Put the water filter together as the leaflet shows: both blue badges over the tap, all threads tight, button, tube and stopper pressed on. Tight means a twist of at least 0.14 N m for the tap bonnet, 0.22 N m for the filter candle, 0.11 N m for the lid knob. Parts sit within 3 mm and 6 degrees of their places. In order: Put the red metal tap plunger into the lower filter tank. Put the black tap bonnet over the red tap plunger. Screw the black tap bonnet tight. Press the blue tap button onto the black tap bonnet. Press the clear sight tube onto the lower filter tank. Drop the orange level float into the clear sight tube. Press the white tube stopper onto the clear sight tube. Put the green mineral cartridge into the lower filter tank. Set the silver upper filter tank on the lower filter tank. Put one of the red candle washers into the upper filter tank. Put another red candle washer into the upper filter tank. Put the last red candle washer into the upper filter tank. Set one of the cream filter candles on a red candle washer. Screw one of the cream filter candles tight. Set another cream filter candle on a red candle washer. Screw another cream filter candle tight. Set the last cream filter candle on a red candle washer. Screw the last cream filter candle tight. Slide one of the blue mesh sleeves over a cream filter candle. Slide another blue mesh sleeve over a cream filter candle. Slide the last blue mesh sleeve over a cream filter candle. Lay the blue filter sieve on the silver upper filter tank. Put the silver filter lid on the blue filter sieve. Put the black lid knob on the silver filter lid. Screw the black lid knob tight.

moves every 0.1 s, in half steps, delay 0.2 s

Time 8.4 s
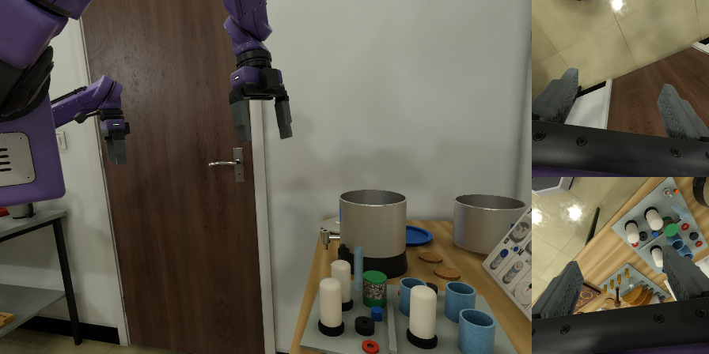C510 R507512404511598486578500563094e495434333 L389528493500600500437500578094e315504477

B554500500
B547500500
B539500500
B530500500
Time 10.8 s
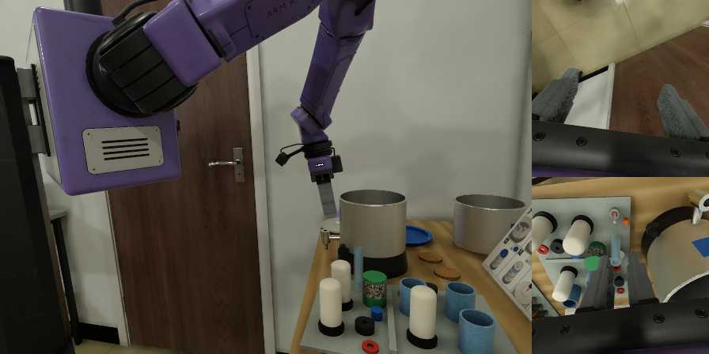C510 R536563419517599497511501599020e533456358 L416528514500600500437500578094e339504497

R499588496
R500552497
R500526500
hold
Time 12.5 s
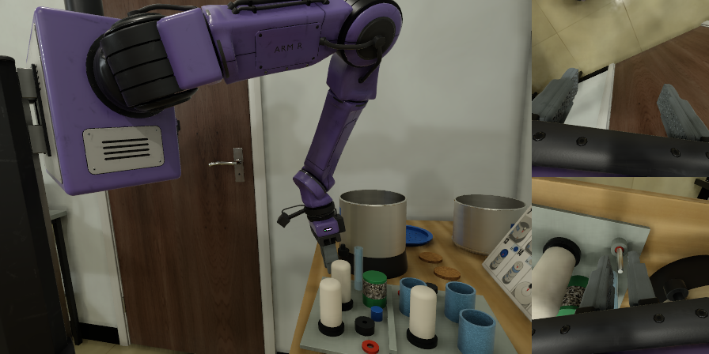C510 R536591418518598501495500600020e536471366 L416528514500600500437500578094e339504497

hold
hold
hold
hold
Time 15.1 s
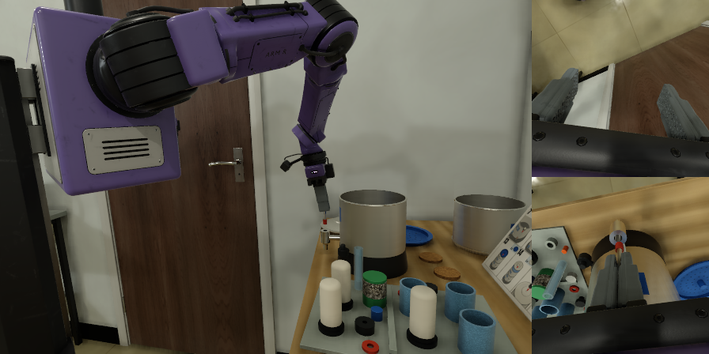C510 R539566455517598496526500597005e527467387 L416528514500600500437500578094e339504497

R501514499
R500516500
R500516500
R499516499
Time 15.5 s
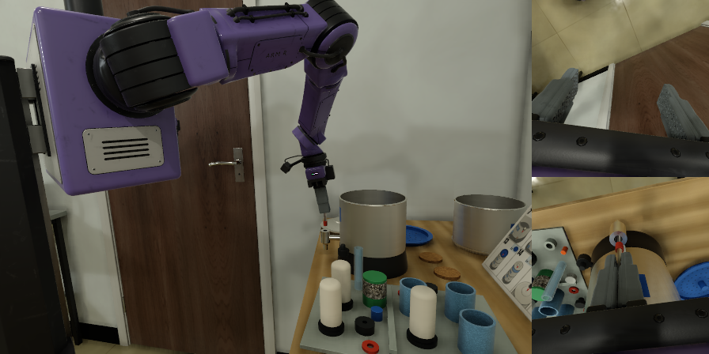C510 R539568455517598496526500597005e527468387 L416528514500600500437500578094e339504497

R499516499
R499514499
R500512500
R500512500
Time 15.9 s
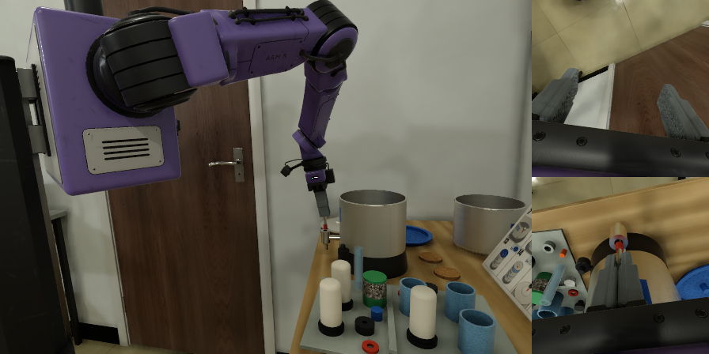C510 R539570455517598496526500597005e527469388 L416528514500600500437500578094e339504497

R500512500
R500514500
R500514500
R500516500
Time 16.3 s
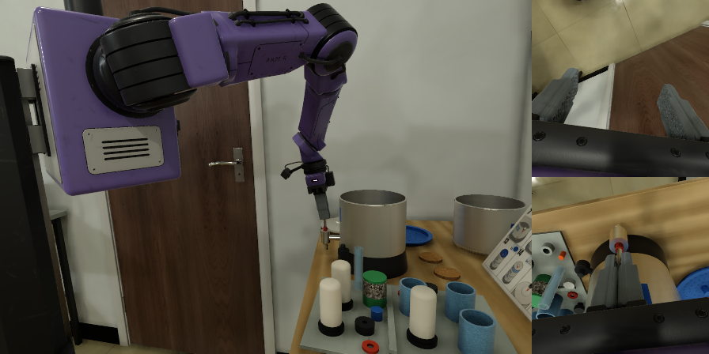C510 R539572455517598496526500597005e527471388 L416528514500600500437500578094e339504497

R500516500
R501516499
R501516499
R501516499
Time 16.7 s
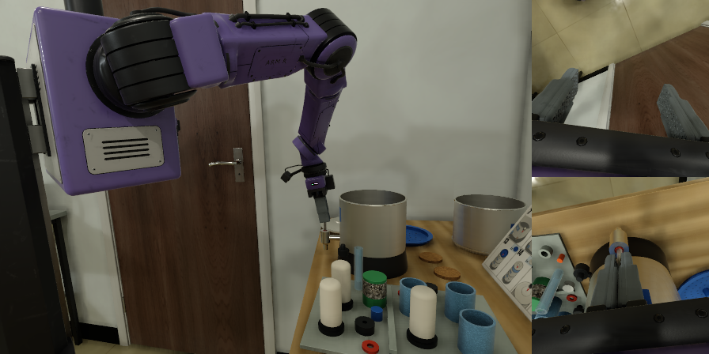C510 R539575455517598496526500597005e527472389 L416528514500600500437500578094e339504497

R500516500
R500514500
R500512500
R500508500
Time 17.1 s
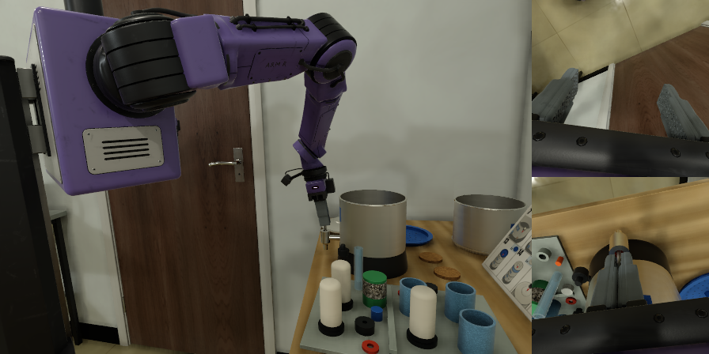C510 R539577455517598496526500597005e527474389 L416528514500600500437500578094e339504497

hold
hold
hold
R500500500500500500515
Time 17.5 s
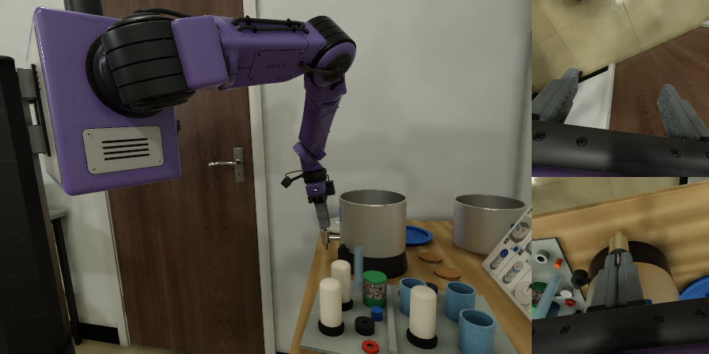C510 R539578455517598496526500597005e527475390 L416528514500600500437500578094e339504497

hold
hold
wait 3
R500472500
R500438500
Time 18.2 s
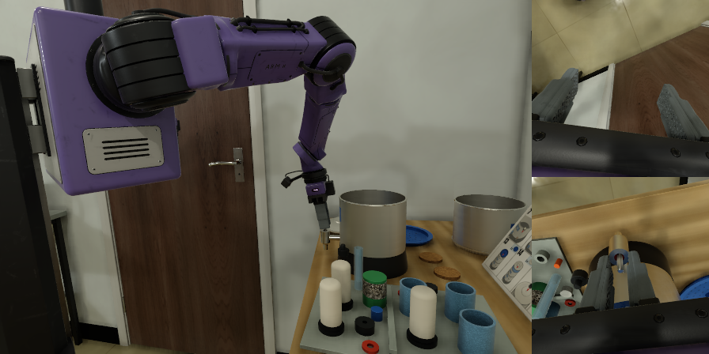C510 R539578455517598496526500597020e527475390 L416528514500600500437500578094e339504497

R500390500
R499356496500502500500
R500340480499516499500
R502342456499536499528e491398442
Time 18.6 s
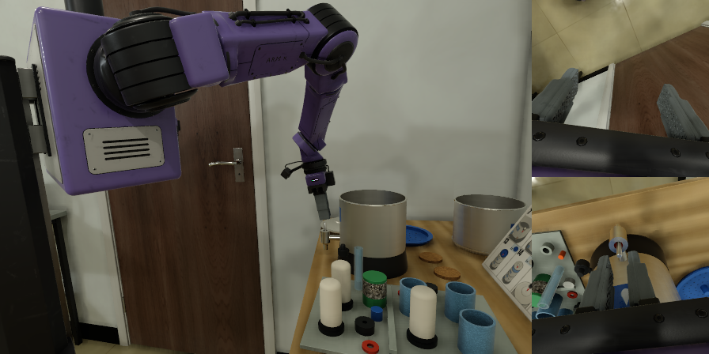C510 R539566455517598496526499597020e527467386 L416528514500600500437500578094e339504497

R504372418497566497500
R507408384494594494500
R507450359492614494500
R506480346492624494500
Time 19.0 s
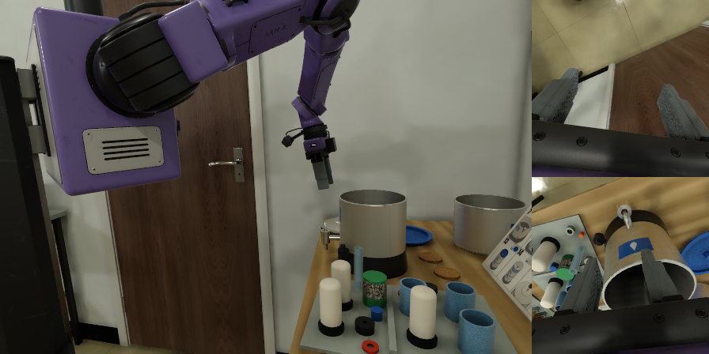C510 R540545446517598491550499587048e527452376 L415528514500600500437500578094e339504497

R504504342490628496500
R503520343489630497500
R501536344487630498500
R500546346486630500500e516518405
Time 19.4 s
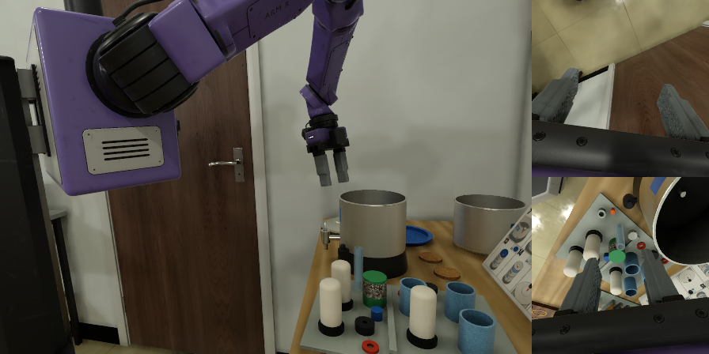C510 R541543423509597478592500539048e528448362 L416528514500600500437500578094e339504497

R497558346487630501500e516528400
R499568347486630503500
R499584350487628504500
R497600357489624506500
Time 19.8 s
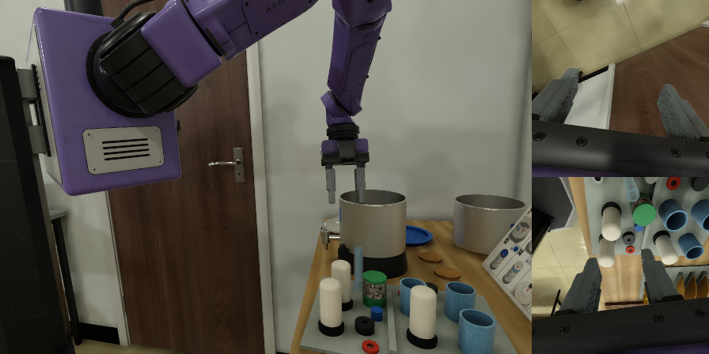C510 R541551400492596472596500473048e531452347 L416528514500600500437500578094e339504497

R497620377491606506500
R498636404494584506500
R498646438496554504500
R499646467
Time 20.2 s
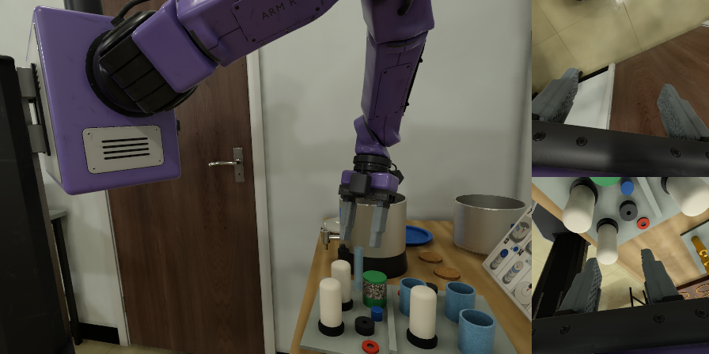C510 R541567381473594478564501424048e533463332 L416528514500600500437500578094e339504497

R499626487
R500598497
R499560501
hold
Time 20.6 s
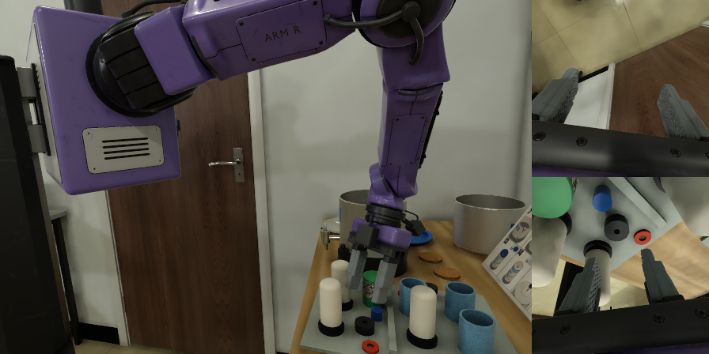C510 R541587376469593480554500416048e536474335 L416528514500600500437500578094e339504497

hold
R501504501501500499500
hold
hold
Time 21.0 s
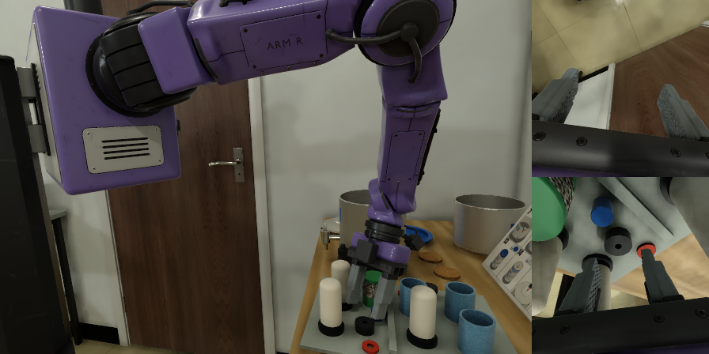C510 R541591376470593480554500416048e537476337 L416528514500600500437500578094e339504497

R501520501
R501540501
R500552500
R500548500
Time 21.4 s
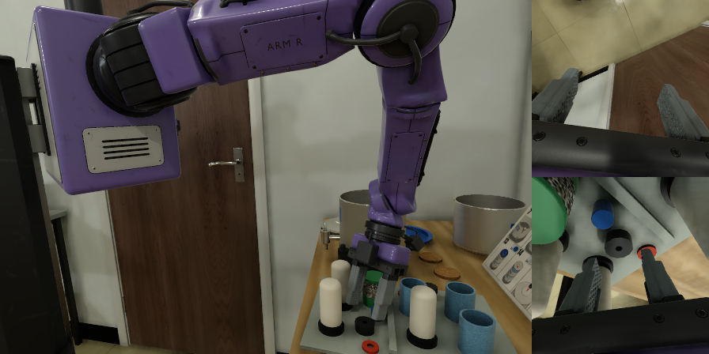C510 R541593377470593481554500416048e537477338 L416528514500600500437500578094e339504497

R500532500
R500518500
hold
hold
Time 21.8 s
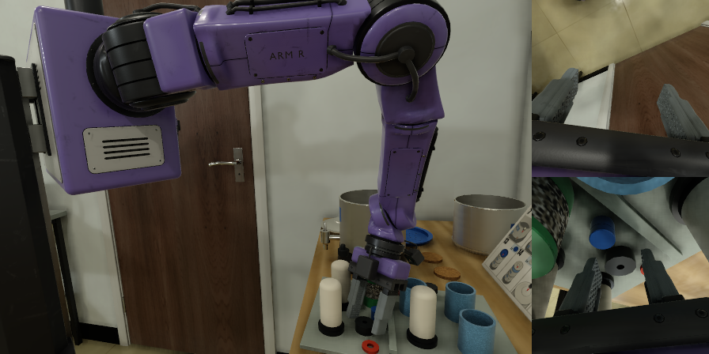C510 R541600377469593480554500416048e538481341 L416528514500600500437500578094e339504497

hold
R500500500500500500484
hold
hold
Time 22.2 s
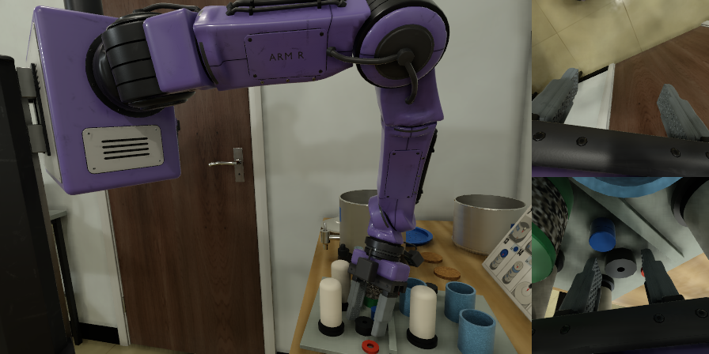C510 R541600377470593481554500416035e538482341 L416528514500600500437500578094e339504497

hold
R500500500500500500496
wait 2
R500470500
R500436500
R500392500
R497368503500496500500
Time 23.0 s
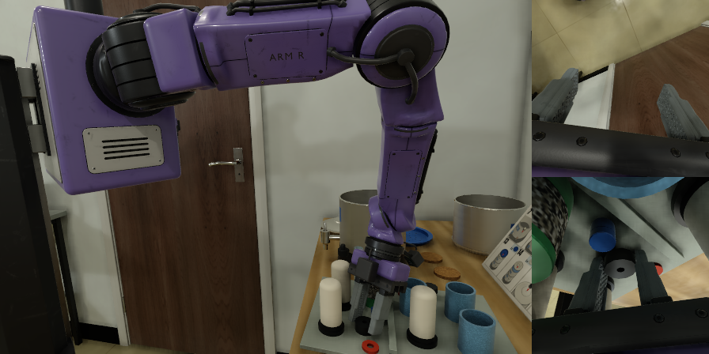C510 R541598377470593481554500416035e537480339 L416528514500600500437500578094e339504497

R484364521500474500500
R470376541499446501500
R456402566497414500500e495424566
R453426586497392500500
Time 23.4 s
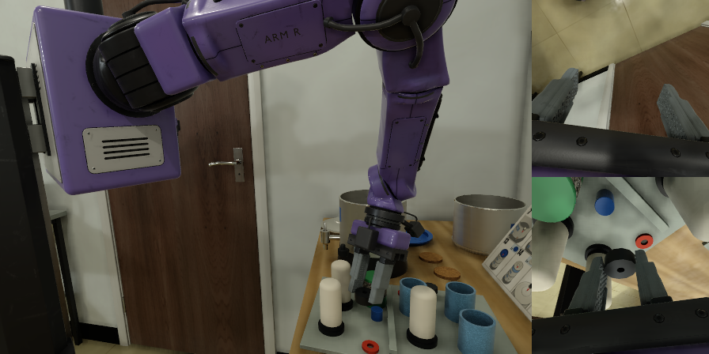C510 R541580378472594480558501419035e535468333 L416528514500600500437500578094e339504497

R452448600497378500500
R458462606499372501500
R465474607499372501500
R472480609501372501500
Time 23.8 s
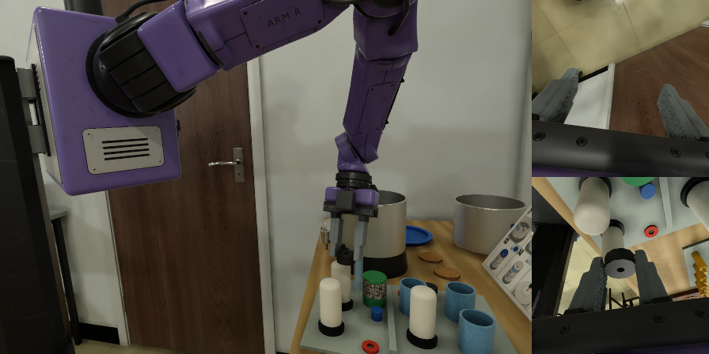C510 R534568391487594467592500461035e534459350 L416528514500600500437500578094e339504497

R482486613501372501500
R490490616501370501500
R499494619500370500500
R505496622500370500500
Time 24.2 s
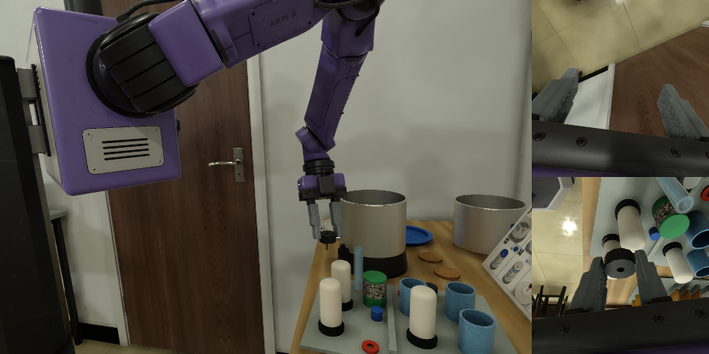C510 R530565407509593466596500527035e531455368 L416528514500600500437500578094e339504497

R513498625501370499500
R520500626501372499500
R527502628503372500500
R534504629501372501500
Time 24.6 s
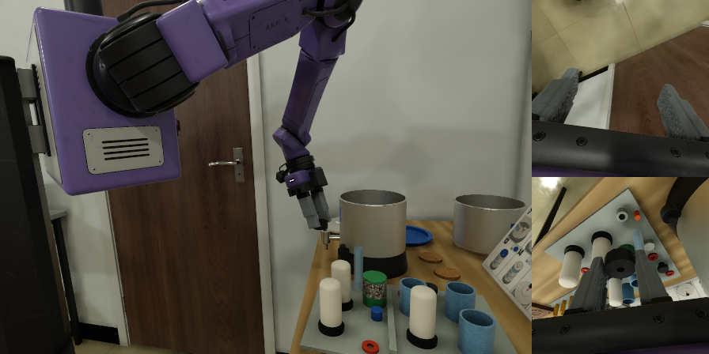C510 R531565425529593479557501582035e526454380 L416528514500600500437500578094e339504497

R541508628501372501500
R544510622501376499500
R540520595501404499500
R529528564501434499500
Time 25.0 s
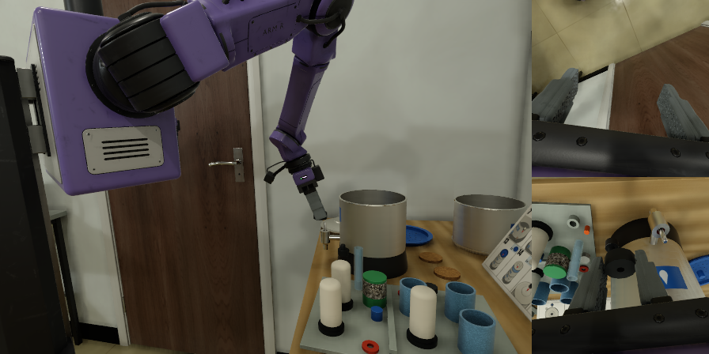C510 R535566445535594501494501600035e525457384 L416528514500600500437500578094e339504497

R518526533503466500500
hold
hold
hold
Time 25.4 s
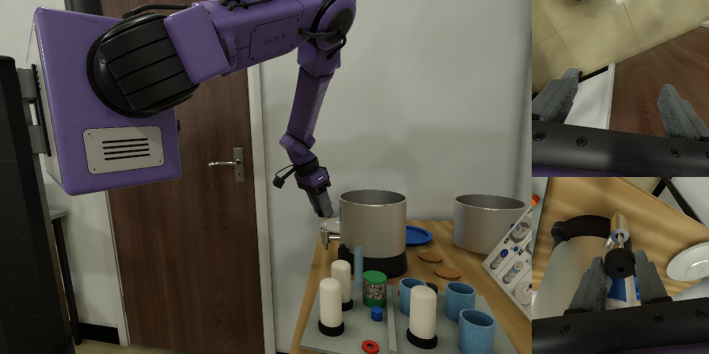C510 R539569455532594514459501591035e526461385 L416528514500600500437500578094e339504497

hold
R500502500
R500506500
R499510499
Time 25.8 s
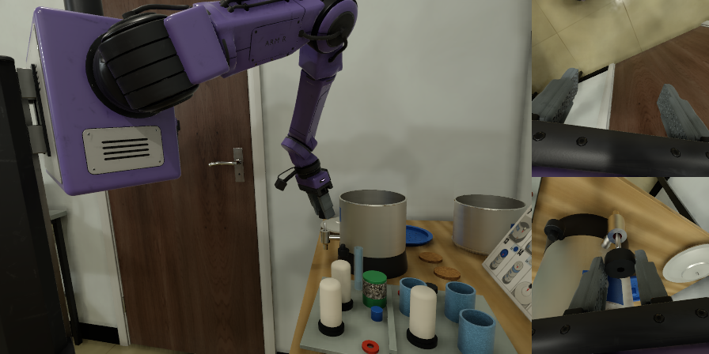C510 R540570455532593515458500591035e526462385 L416528514500600500437500578094e339504497

R499512499
R499514499
R499514499
R500516497
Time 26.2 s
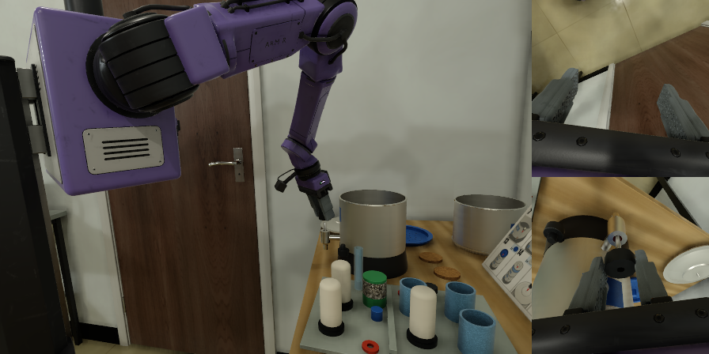C510 R539571455532593515458500591035e526463386 L416528514500600500437500578094e339504497

R501514499
R501512499
R500512500
R500512500
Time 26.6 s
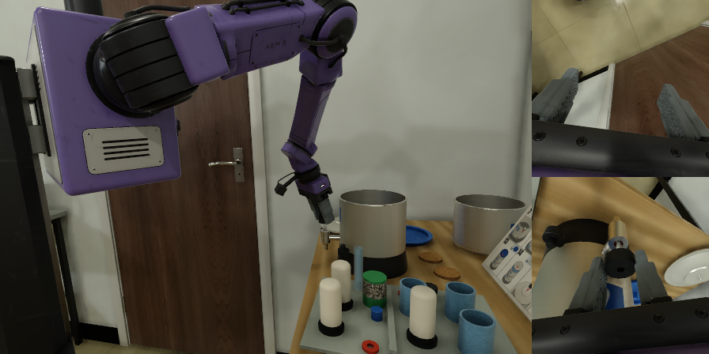C510 R540573455532593515458500591035e527464386 L416528514500600500437500578094e339504497

R499514499
R500516500
R499516499
R500516500
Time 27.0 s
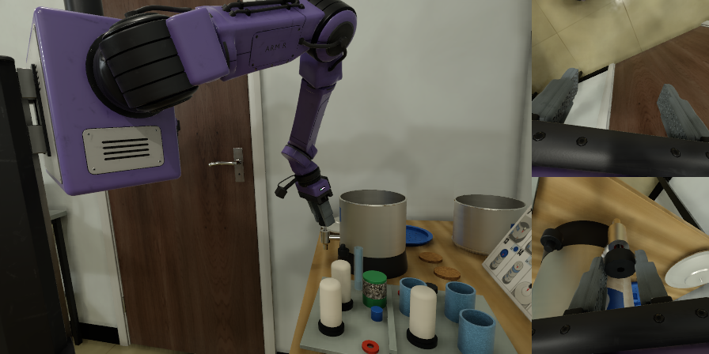C510 R539576455532593515458500591035e527465387 L416528514500600500437500578094e339504497

R500514500
R500514500
R500514500
R500516500
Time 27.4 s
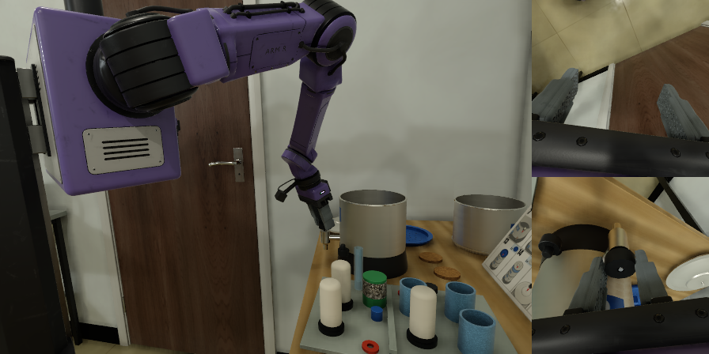C510 R539578455532593515458500591035e527467388 L416528514500600500437500578094e339504497

R500516500
R500514500
R500510500
hold
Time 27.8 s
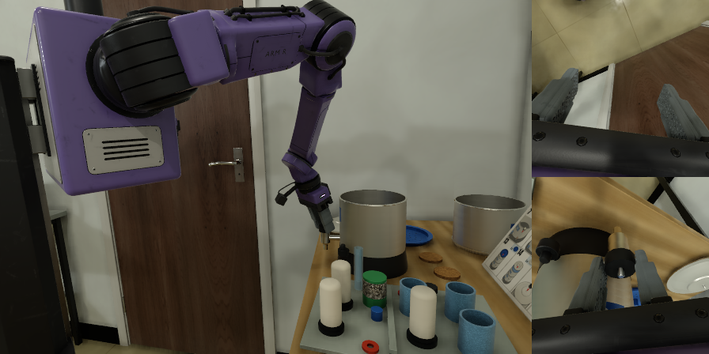C510 R539580455532593515458500591035e527469388 L416528514500600500437500578094e339504497

hold
hold
R501502499500530500500
R501502499500560500500
R501502499500598500500
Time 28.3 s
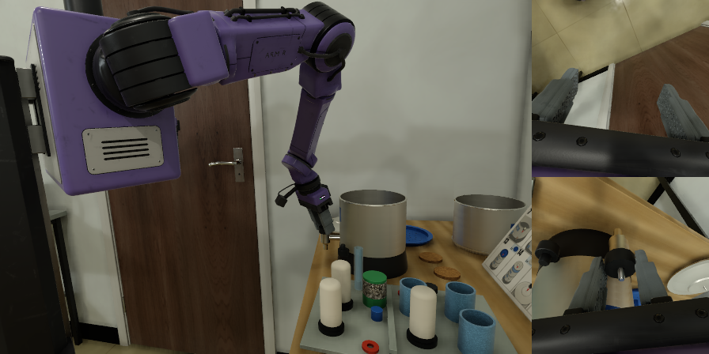C510 R539581455533593514459500591035e526469389 L416528514500600500437500578094e339504497

R501502499500620500500e470528549
R500502497500634500500
R500502497501640499500
R500502497501644499500
